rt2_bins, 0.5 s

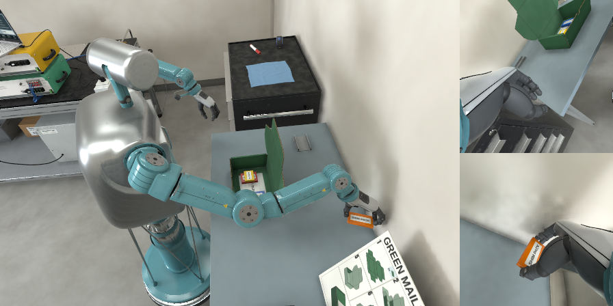R 651 -484 100, 0 0 -100, 77 -64 0, 75, tips 15 6 125, 21 96 127, 4 95 125. L 375 264 117, 0 0 -100, -71 70 0, 23, tips 15 -28 124, 21 -66 125, 4 -66 125. Base. Camera 113 -855 988, 21 68 -70, 92 -38 -9

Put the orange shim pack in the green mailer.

0 49 143 129 129 127 200 96 128 129 127 128 128 128 128 128 128 128 128 128 128 128 128 192 128 128 128 128 128 128 128 128 128 128 128 128
